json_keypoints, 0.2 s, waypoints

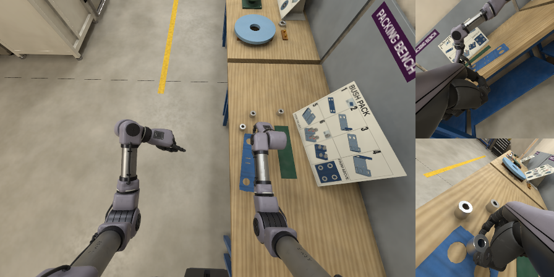R 555 -251 35, 0 0 -100, 100 0 0, 17, tips 15 23 124, 22 66 126, 5 44 74, -11 40 66, -27 38 59. L 441 178 117, 0 -18 -98, 0 98 -18, 0, tips 33 -78 95, 26 -106 124, 5 -40 64, -11 -37 58, -27 -36 54. Base. Head 2 69. Camera 216 2 831, 36 1 -93, 3 -100 0
{"right": {"points": [555.3, -251.5, 155.1, 536.4, -251.4, 35.1, 573.8, -251.5, 35.1], "thumb": [14.5, 22.5, 124.5], "index": [22.2, 66.3, 125.7], "middle": [5.0, 43.7, 73.7], "ring": [-11.3, 40.2, 65.8], "little": [-27.1, 37.7, 59.4]}, "left": {"points": [440.9, 198.5, 235.2, 440.9, 187.4, 115.3, 440.9, 167.7, 118.8], "thumb": [32.8, -78.4, 94.7], "index": [26.0, -106.4, 124.0], "middle": [5.0, -40.2, 64.1], "ring": [-11.2, -37.2, 58.3], "little": [-26.8, -35.8, 54.2]}, "base": [0.0, 0.0, 0.000], "head": [0.029, 1.197]}

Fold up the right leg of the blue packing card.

{"right": {"points": [557.2, -254.4, 177.1, 546.9, -254.4, 57.1, 567.6, -254.4, 57.1], "thumb": [17.6, 45.5, 118.5], "index": [21.2, 47.3, 118.7], "middle": [5.0, 43.6, 71.3], "ring": [-11.3, 40.2, 63.2], "little": [-27.0, 37.7, 56.4]}, "left": {"points": [440.9, 198.5, 235.3, 440.9, 187.3, 115.4, 440.9, 167.6, 118.9], "thumb": [33.1, -78.4, 94.1], "index": [26.1, -110.9, 121.6], "middle": [5.0, -40.3, 64.1], "ring": [-11.0, -37.5, 58.8], "little": [-26.5, -35.9, 54.1]}}
